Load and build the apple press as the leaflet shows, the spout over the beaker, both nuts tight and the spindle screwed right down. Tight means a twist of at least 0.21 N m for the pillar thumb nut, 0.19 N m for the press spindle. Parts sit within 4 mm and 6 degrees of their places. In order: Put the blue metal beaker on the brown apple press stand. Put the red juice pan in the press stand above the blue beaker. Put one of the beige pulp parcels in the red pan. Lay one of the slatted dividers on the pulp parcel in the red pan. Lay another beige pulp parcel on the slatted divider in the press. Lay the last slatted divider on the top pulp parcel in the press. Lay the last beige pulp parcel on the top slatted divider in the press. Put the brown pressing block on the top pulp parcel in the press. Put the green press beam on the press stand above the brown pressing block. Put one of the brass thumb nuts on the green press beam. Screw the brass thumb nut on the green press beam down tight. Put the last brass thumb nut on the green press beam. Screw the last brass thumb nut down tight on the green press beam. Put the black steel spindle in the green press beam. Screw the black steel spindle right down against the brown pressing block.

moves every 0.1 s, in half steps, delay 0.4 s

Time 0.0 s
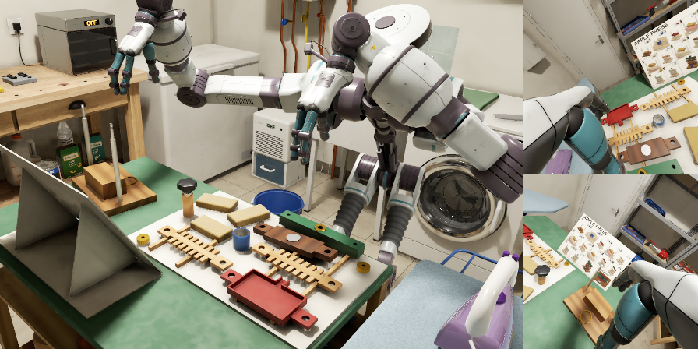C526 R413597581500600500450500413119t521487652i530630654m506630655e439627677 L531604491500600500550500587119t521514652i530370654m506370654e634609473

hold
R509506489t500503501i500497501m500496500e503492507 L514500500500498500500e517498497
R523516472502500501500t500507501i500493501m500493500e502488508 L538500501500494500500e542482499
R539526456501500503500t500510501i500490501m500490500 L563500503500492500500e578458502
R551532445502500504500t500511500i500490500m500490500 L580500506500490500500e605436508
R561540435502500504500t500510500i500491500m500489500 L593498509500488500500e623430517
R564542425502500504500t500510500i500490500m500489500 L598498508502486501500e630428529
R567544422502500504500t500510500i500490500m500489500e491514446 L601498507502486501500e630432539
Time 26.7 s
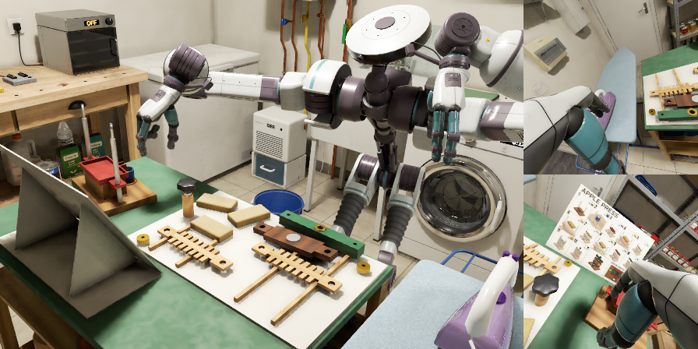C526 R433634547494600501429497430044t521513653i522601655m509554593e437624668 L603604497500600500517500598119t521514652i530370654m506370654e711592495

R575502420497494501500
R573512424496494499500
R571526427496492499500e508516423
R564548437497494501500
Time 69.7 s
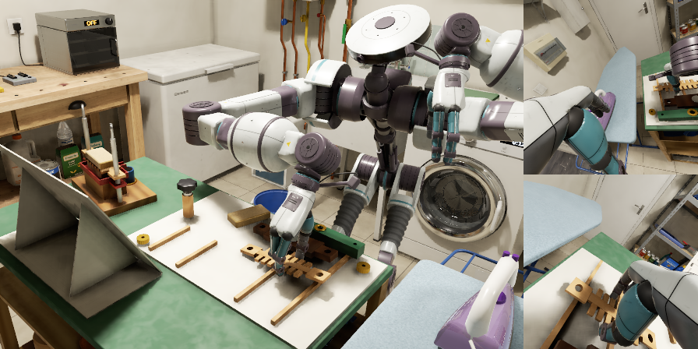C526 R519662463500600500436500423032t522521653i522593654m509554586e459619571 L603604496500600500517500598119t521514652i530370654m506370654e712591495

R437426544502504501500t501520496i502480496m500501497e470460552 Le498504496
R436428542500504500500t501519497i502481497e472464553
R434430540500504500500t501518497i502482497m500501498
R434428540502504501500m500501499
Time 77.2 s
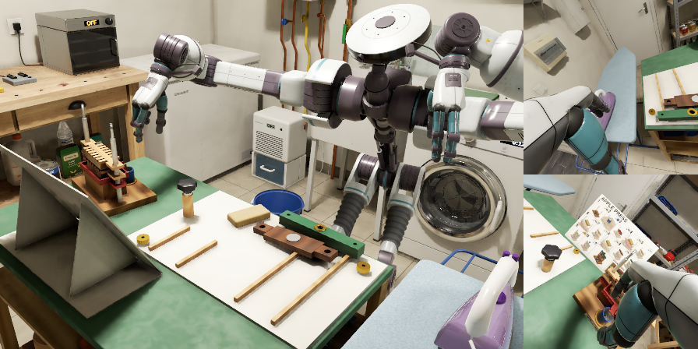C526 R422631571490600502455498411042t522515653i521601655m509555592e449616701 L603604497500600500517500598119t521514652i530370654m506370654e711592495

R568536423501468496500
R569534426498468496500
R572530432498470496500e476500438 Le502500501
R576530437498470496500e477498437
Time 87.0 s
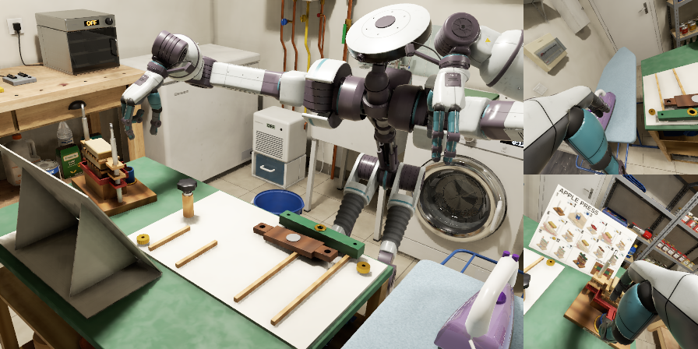C526 R419628562499600496426496433030t521523653i522592655m509554593e444615690 L603604497500600500517500598119t521514652i530370654m506370654e711592495

R588518434498496499500e484492427
R589516439499494497500e488490425
R590516445499494497500e491492424
R589516446499496497500e491494427
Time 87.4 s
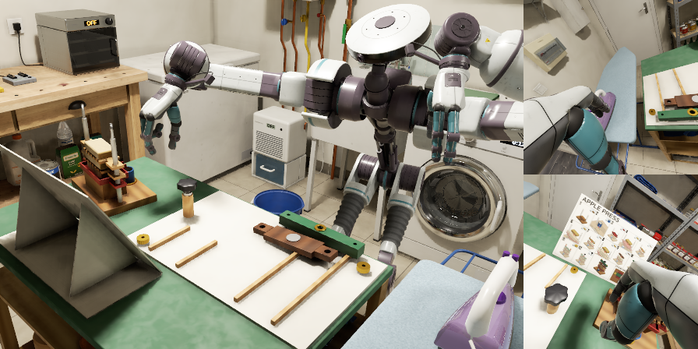C526 R438634544502600496428498431027t521525653i522591654m509554593e438613672 L603604497500600500517500598119t521514652i530370654m506370654e711591495

R590514447499496497500e495494417
R594512450499496497500e497496414
R597512452499496497500e501494412
R597512452499494497500e505494410
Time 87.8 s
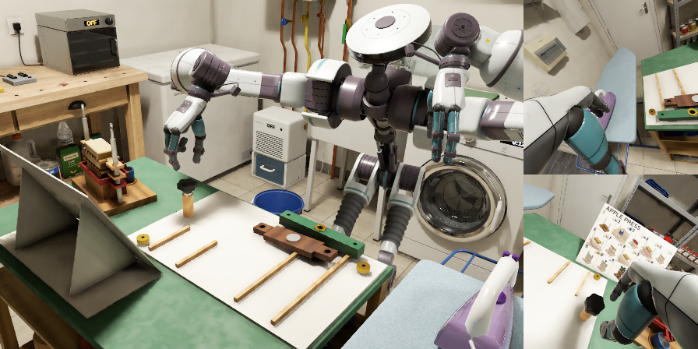C526 R455637532503600496430499428028t521525653i522592654m509554593e436612660 L603604497500600500517500598119t521514652i530370654m506370654e711592495

R596516454499494497500e507492413
R595524455499494497500e511500411
R588528455499496497500e513502415
R578538459499496497500e517508420
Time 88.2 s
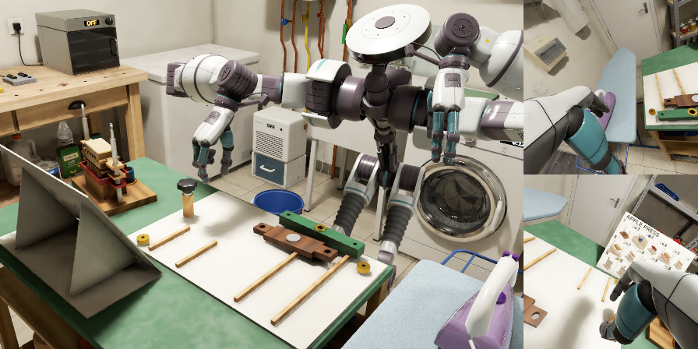C526 R475640521505600496432500426028t521525653i522592654m509554593e435611641 L603604497500600500517500598119t521514652i530370654m506370654e711592495

R561546466
R543556478
R521550490
R507538497
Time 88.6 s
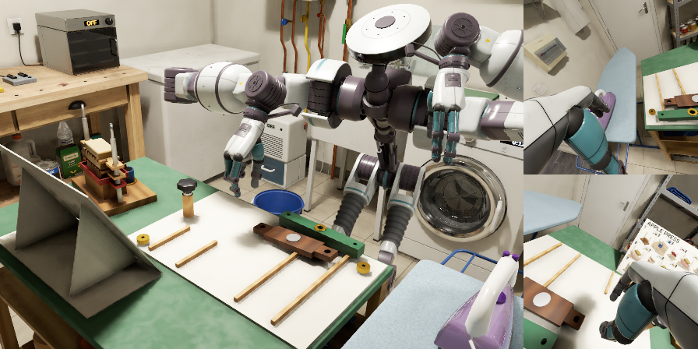C526 R496644510506600496435501424028t521525653i522592654m509554593e437610622 L603604497500600500517500598119t521514652i530370654m506370654e711591495

R502522501
hold
hold
hold
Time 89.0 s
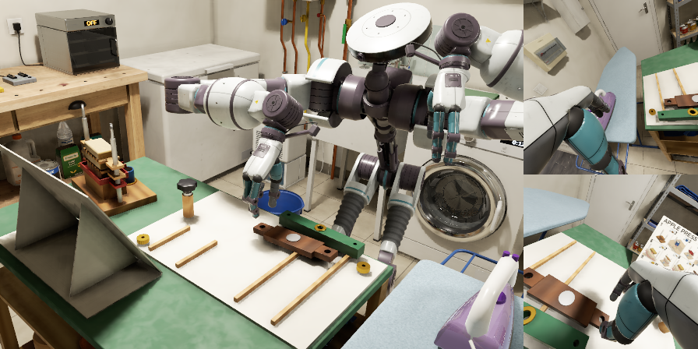C526 R505655505507600496436501423028t521525653i522592654m509554593e439615611 L603605496500600500517500598119t521514652i530370654m506370654e711591495

R498518499
R498534499501500498500e499510502
R498540499
R498536499
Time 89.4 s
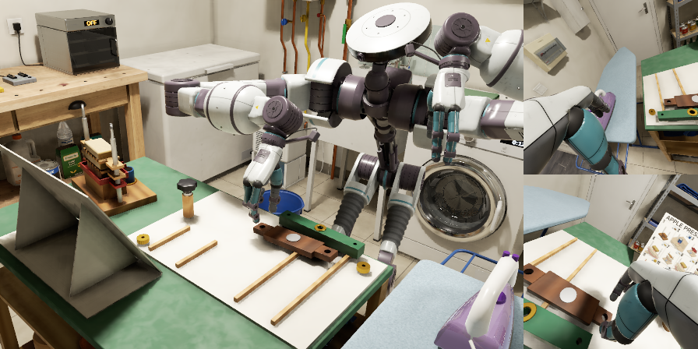C526 R506658505507600495436501423028t521525653i522592654m509554593e439616612 L603604497500600500517500598119t521514652i530370654m506370654e712591495

R500528500
R502520501t500502500i500499500
R500512500t500505500i500496500
R500510500t500509500i500492500
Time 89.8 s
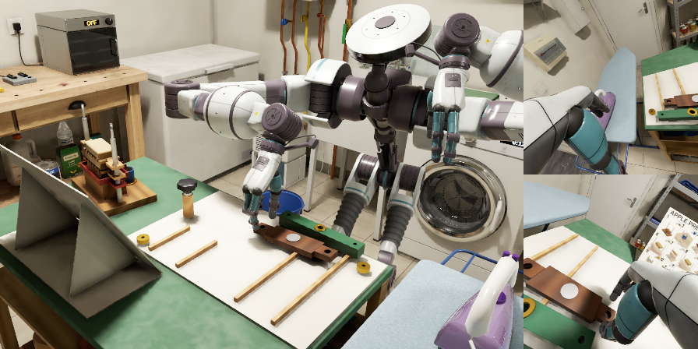C526 R505663505508600496436502423028t521525653i522592654m509554593e439618612 L603605497500600500517500598119t521514652i530370654m506370654e711592495

Rt500510500i501490500
Rt500501500i500499500
Rt501505499i501495499m500500498
Rt501511497i502489497m500499496
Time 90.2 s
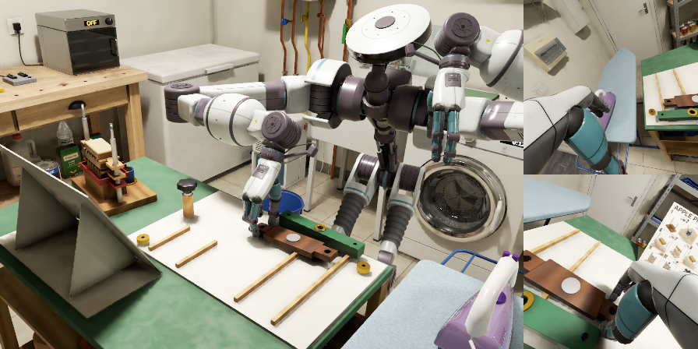C526 R505668505508600496436502423025t521527653i522590654m509554593e439621612 L603604497500600500517500598119t521514652i530370654m506370654e711592495

Rt501514497i502486497
Rm500500496
R501500498t501513497i502487497m500500496
R496500495i502486497m500500496
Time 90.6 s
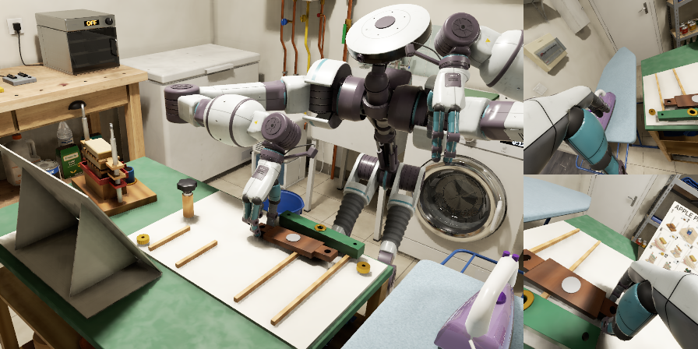C526 R505669505508600496436502423016t521533653i523584654m509554592e439621612 L603604497500600500517500598119t521514652i530370654m506370654e711592495

R492500490m500500496
R487500487
R487500487t502514497m500500496
R489500488
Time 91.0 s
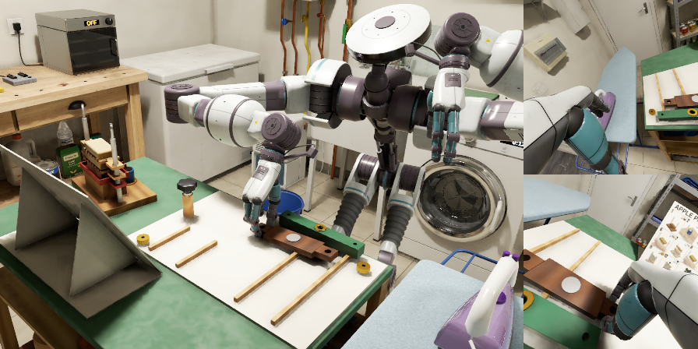C526 R505669505508600496436502423014t521534653i523583654m509554587e439622612 L603604497500600500517500598119t521514652i530370654m506370654e711592495

R492500490m500500497e503494495
R496500492t503514496i501488497m500501498e501492498
R499500497
Rm500502498
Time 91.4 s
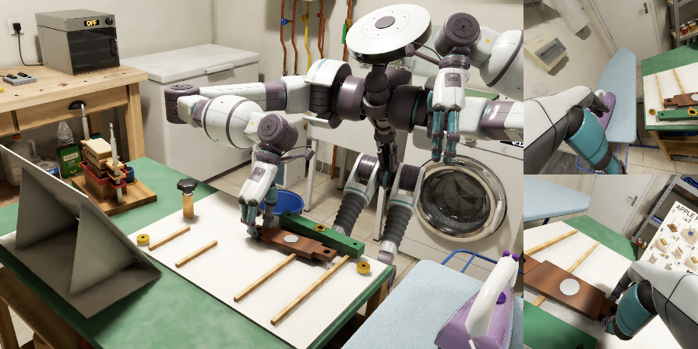C526 R503669502508600496436502423014t520534653i523583654m509554582e439622612 L603604497500600500517500598119t521514652i530370654m506370654e711592495

hold
Rt502511498i501491498
Rt501504499i501497499m500499501
R500502500t500499500i500501500
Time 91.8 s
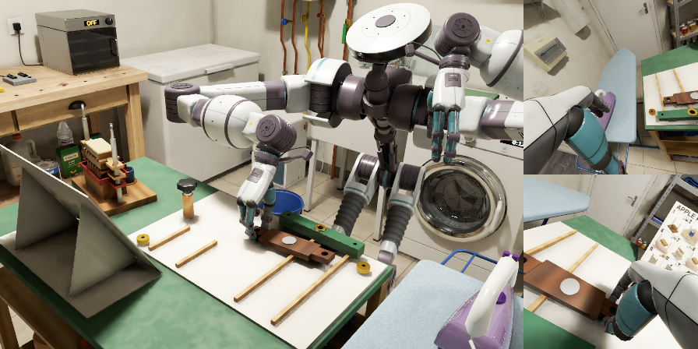C526 R502669501508600496436502423014t521534653i523583654m509555580e439621612 L603604497500600500517500598119t521514652i530370654m506370654e711591495

hold
R500496500t500499500
R500476500i499501500
R504452498t500497500i499503500
R514436490t501493500i499507500m500499504
R529434478t501497500i500502500m500500507e513464458
R551454460t501496500i500503500m500500507e524470432
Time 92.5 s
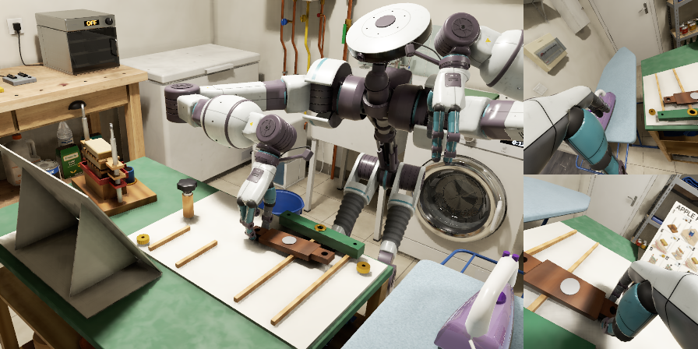C526 R502668501508600496436502423018t520532653i523584654m509555579e439621612 L603604497500600500517500598119t521514652i530370654m506370654e711591495

R569480443t500495500i499505500m500500508e536482411
R568498442t500491500i499509500m500500506e539492413
R556506453t500489500i499511500m500500505e534498431
R535518473t500490500i500509500e519508460
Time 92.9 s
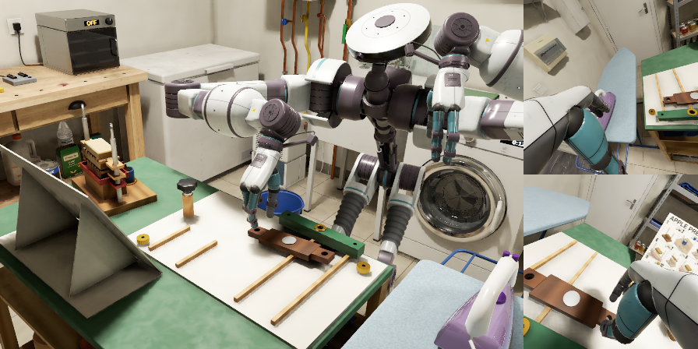C526 R505656499508600495436502423025t521527653i522590655m509554583e440615607 L603604497500600500517500598119t521514652i530370654m506370654e711591495

R514524490e507512486
R501520498
hold
hold
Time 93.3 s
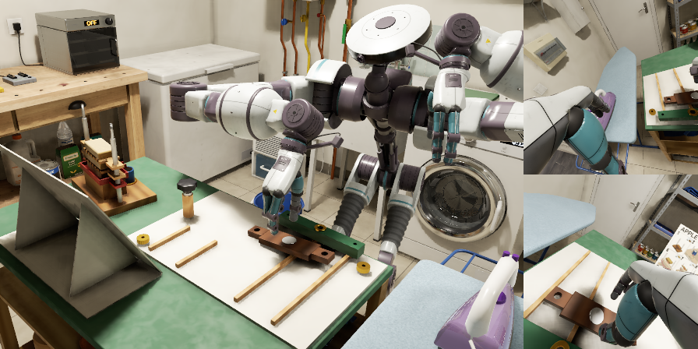C526 R519655487508600496436502423037t521519653i521598655m509554592e448613589 L603605496500600500517500598119t521514652i530370654m506370654e711592495

hold
R503508502499496502500
R505518503499492502500
R503528502500492500500
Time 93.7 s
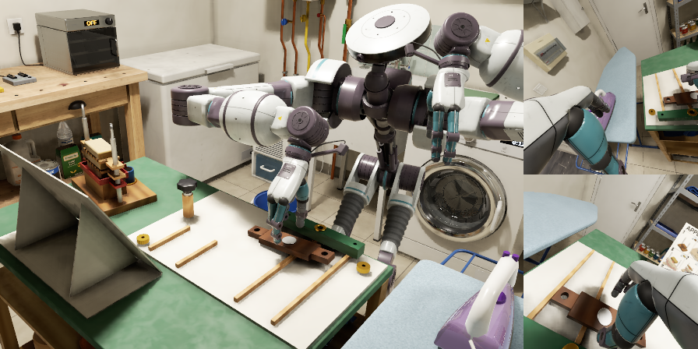C526 R520658486508600496436502423046t521513653i521603655m509554593e449615587 L603604497500600500517500598119t521514652i530370654m506370654e711591495

R500532500
R500528500
R500520500t500504500i500498500
R500512500t500507500i500495500
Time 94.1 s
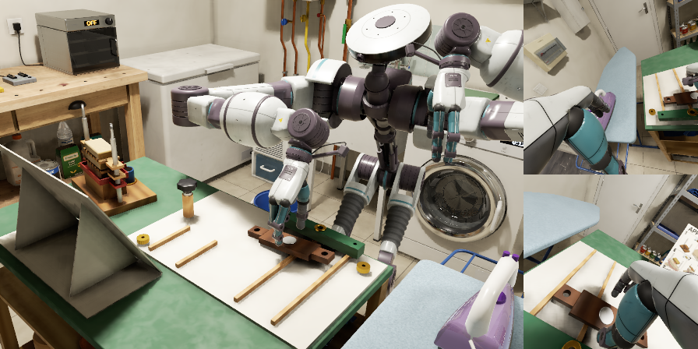C526 R521660486507600496438501421046t521513653i521603655m509554593e449616588 L603604497500600500517500598119t521514652i530370654m506370654e711591495

R500506500i500491500
Rt500505500i500494500
Rt500504500i500495500
Rt500502500i500497500
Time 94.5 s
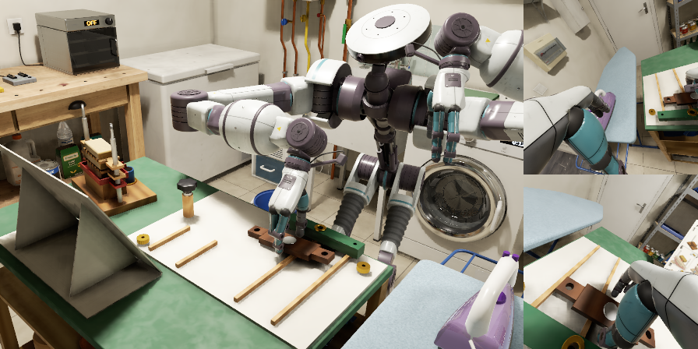C526 R521666486507600496440501420045t521513653i521603655m509554593e448619588 L603604497500600500517500598119t521514652i530370654m506370654e711591495

Rt501511499i502487499m500500497
Rt502520497i503479496m500499496
Rt502524496i503477495m500499496
R500498500t502526495i503475494m500500496
R500480500i503476495m500500496e500484500
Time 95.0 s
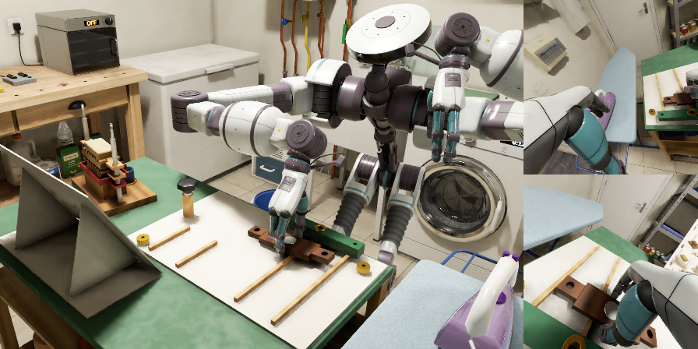C526 R521666486507600496440501420035t521519653i521595655m509554593e448620588 L603604497500600500517500598119t521514652i530370654m506370654e711591495

R496460502t502524496i503477496m500500496e497474505
R482444509t502523496i503478496m500500496e491470518
R463438519500502500500t502522496i503479496m500500496e486468532
R446428527500504500500t502520497i503480496m500500496e477468549
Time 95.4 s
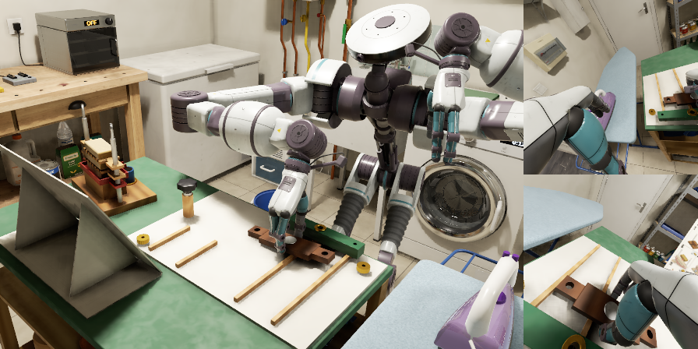C526 R521666486508600496440501420032t521520653i522593654m509554587e448619588 L603604497500600500517500598119t521514652i530370654m506370654e711591495

R435424533502504501500t501519497i502482496m500501497e478464555
R429424534502504501500t501518498i502483497m500501498e477468559
R429424534501504503500m500502498e481470557
R429428534502504501500t501518497e484470557
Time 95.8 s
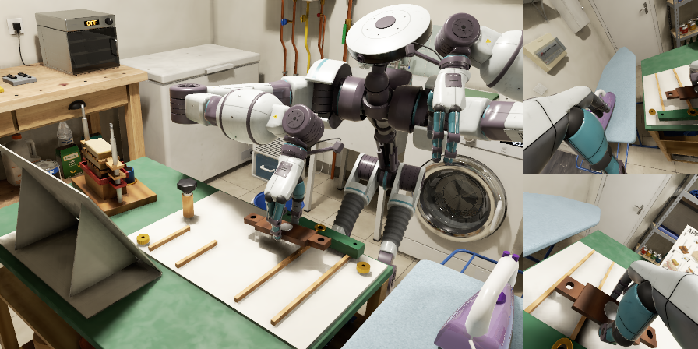C526 R517656488507600496439501421032t521521653i522593655m509554583e446614592 L603604496500600500517500598119t521514652i530370654m506370654e711591495

R429424534502504501500
R429426534502504501500
R431424535501506503500
R432424537e493472550
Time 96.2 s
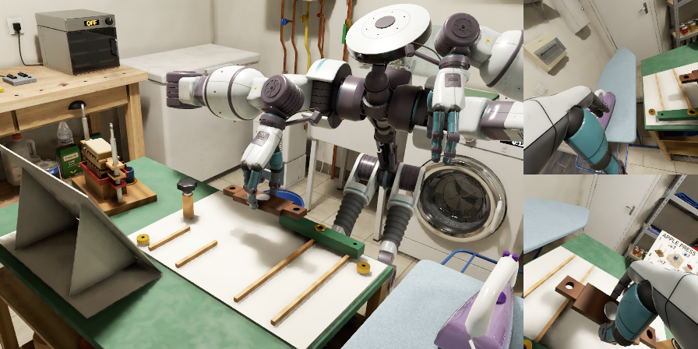C526 R503640495506600496437501422033t521520653i522593655m509555579e442607605 L603604497500600500517500598119t521514652i530370654m506370654e711592495

R432424537502504501500e494472549
R427426538502504501500e496476545
R422432537502504501500e496480545
R416446540502506501500
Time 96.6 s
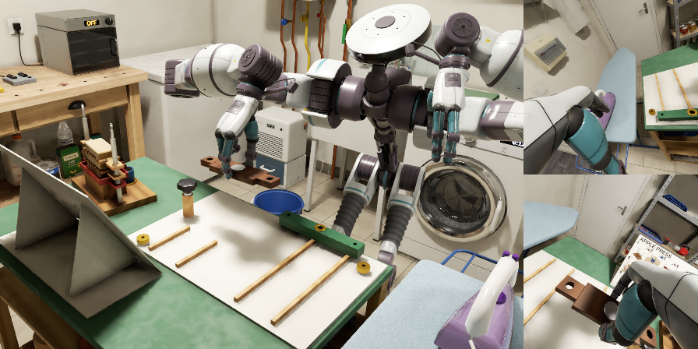C526 R487623503505600496434500425034t521521653i522593655m509556578e439602617 L603604497500600500517500598119t521514652i530370654m506370654e711592495

R409460543501506503500
R407478546502504504500
R404488546e494510563
R403496548502504501500e495510564
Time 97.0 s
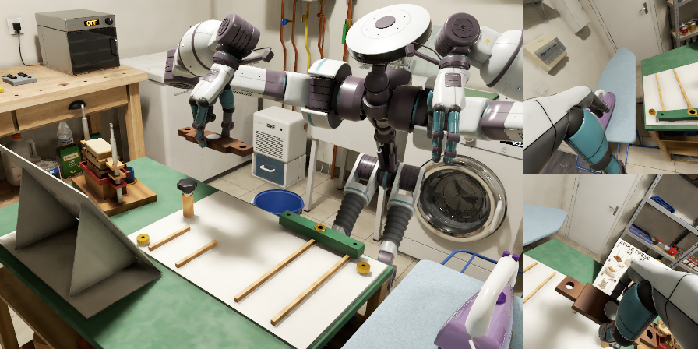C526 R471608512504600497432501426034t521521653i522593655m509556578e438597628 L603604497500600500517500598119t521514652i530370654m506370654e711592495

R403498551501506503500e496518560
R403500551501506503500e498516557
R403500548e500514550
R404496546501504503500e502510544
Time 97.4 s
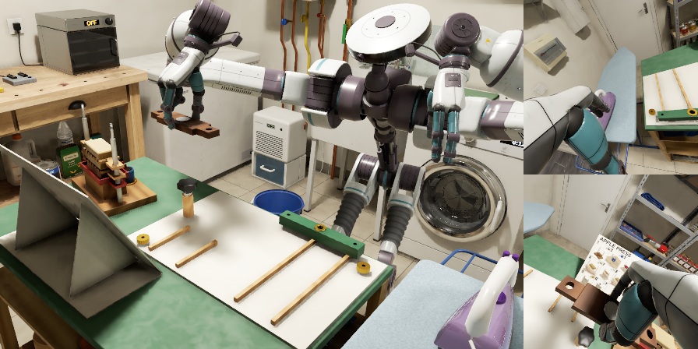C526 R448602523503600498430501429034t521521653i522593655m509556578e436599644 L603604497500600500517500598119t521514652i530370654m506370654e711591495

R406498548501506503500e503508543
R403498548
R400500549502504501500
R403502548502504501500
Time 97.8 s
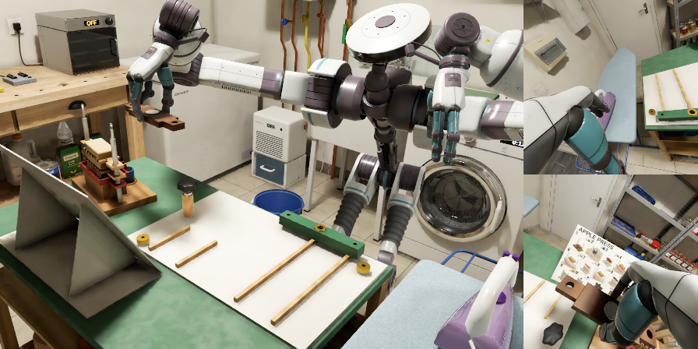C526 R430602533502600498428500431034t521521653i522593655m509556578e436602653 L603604497500600500517500598119t521514652i530370654m506370654e711591495

R410504545502506504500
R426504539
R440504532e504498522
R456508523501502503500e502502516
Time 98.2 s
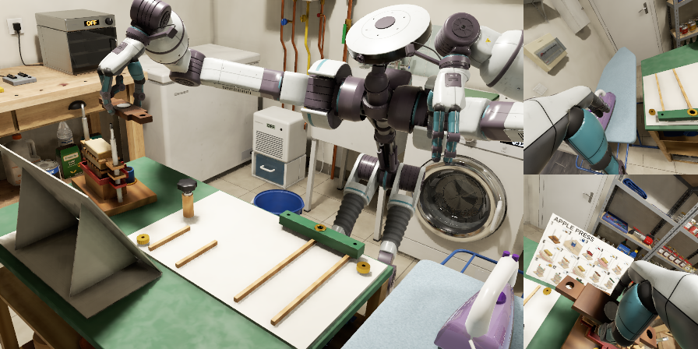C526 R409601543502600499425501433034t521521653i522593655m509556578e436604661 L603604497500600500517500598119t521514652i530370654m506370654e711592495

R472508513e502502511
R488508504e501500506
Re501502503
hold
